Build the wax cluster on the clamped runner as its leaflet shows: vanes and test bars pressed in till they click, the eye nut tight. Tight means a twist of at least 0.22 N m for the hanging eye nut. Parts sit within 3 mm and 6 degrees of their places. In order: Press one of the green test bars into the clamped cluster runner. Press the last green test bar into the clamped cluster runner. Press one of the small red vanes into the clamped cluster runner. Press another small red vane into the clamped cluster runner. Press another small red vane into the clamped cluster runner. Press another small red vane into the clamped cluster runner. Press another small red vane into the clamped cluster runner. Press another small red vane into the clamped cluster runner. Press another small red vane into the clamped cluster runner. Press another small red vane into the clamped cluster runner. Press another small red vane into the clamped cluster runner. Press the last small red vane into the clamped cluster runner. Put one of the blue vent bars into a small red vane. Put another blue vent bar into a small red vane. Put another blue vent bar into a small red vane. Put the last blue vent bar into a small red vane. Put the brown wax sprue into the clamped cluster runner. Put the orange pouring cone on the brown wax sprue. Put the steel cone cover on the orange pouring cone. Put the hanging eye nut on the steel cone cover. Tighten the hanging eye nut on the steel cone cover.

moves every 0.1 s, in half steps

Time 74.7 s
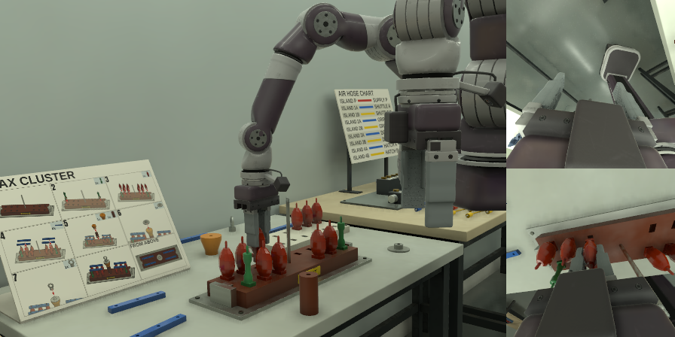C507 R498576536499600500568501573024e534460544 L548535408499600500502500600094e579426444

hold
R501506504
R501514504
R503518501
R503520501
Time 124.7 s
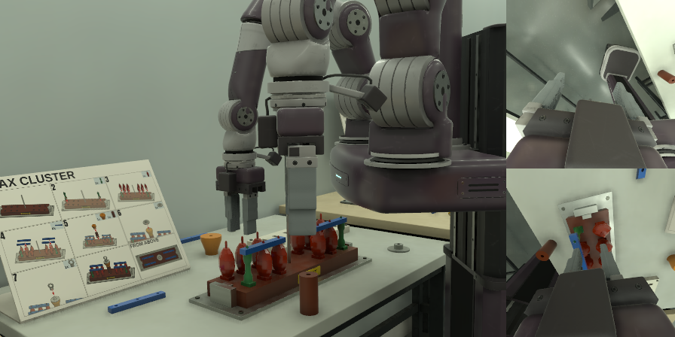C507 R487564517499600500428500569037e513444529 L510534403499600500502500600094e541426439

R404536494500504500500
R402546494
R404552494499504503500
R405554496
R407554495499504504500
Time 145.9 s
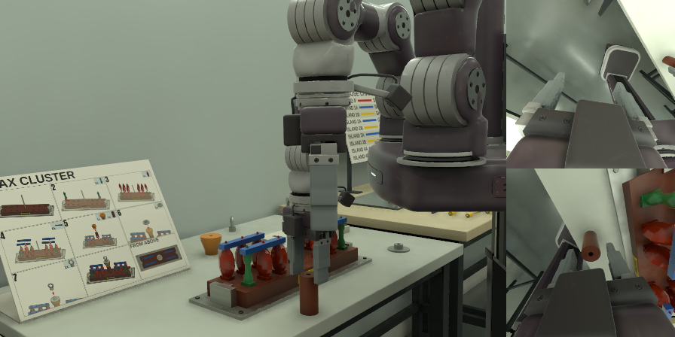C507 R521582497499600500441499581058e536459510 L518534407499600501512500599094e553426440

R500498500498500501460
R501498502498500501460
R501500502500500500460
R501500502500500500490
R501494502500500500490
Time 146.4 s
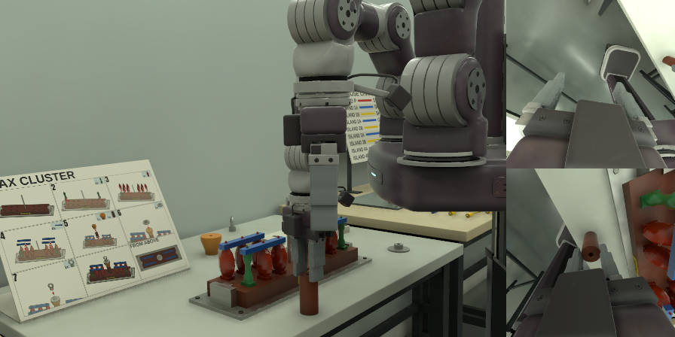C507 R521582497499600499441500581035e536459510 L518534407499600501512500599094e553426440

R501468504500500500490
R500436506
R500414517500504500500
R497402529500506500500
R496400544502510499500
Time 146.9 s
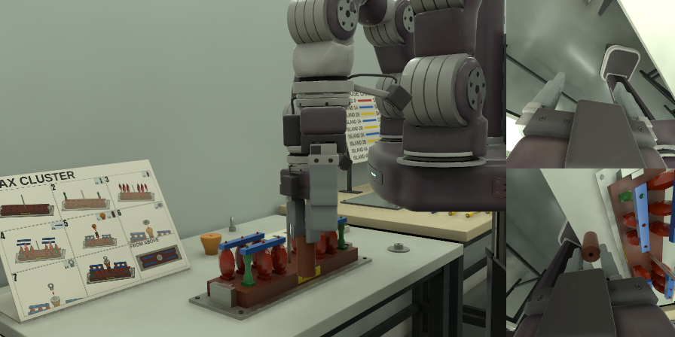C507 R521562501498600499444500583035e543444519 L518534407499600501512499599094e553427440

R495406557502514499500
R491416569502516499500
R490422578502518499500
R489430587502520499500
R488438591502520499500
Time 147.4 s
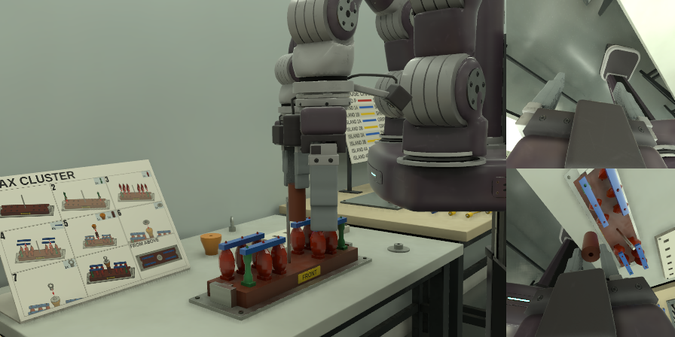C507 R518540521498600498458501591035e555428538 L518534407499600501512499599094e553427440

R488444591502520499500
R490450586504520499500
R492464573504518499500
R492476560502514499500
R493492547502510499500
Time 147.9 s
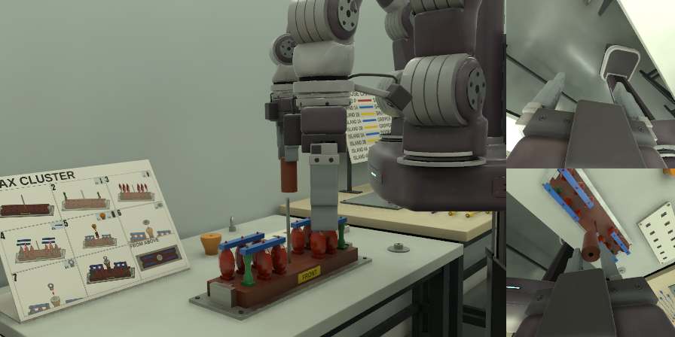C507 R515530541499600499473501596035e563423548 L518534407499600501512499599094e553427440

R496504536503508501500
R499506520
R501502508502502499500
hold
hold
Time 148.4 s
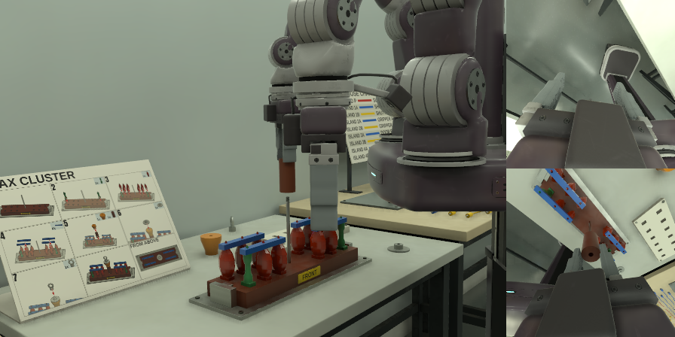C507 R515532545499600500476500597035e562424549 L518534407499600501512500599094e553427440

R502504499499500503500
R502508499
R503508501499500503500
R503510501
R503512501
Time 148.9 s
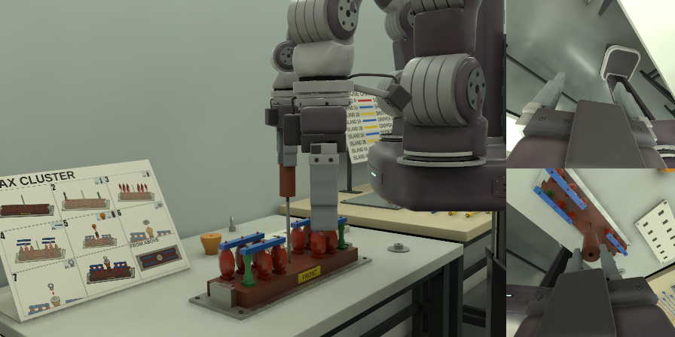C507 R515534544497600500476500597035e561424549 L518534407499600501512500599094e553427440

R500514500
hold
R503502501
hold
hold
